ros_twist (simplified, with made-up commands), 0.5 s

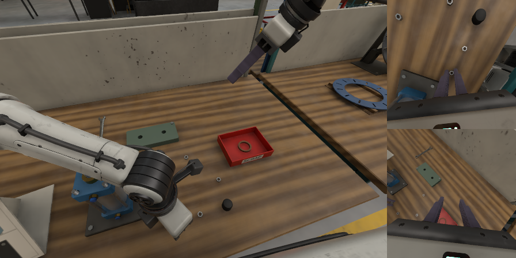R 539 -226 259, 35 35 -87, 70 -71 0, 50. L 263 24 13, 0 0 -100, -82 -57 0, 16. Base. Camera 147 -16 492, 66 -14 -74, -20 -98 0

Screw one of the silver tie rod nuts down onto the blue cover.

right_twist: {linear: {x: 0.000, y: 0.000, z: 0.000}, angular: {x: 0.00, y: 0.00, z: 0.00}}
right_gripper: {position: 0.050}
left_twist: {linear: {x: 0.001, y: -0.002, z: 0.032}, angular: {x: 0.00, y: 0.00, z: 0.00}}
left_gripper: {position: 0.000}
cmd_vel: {linear: {x: 0.000, y: 0.000}, angular: {z: 0.000}}
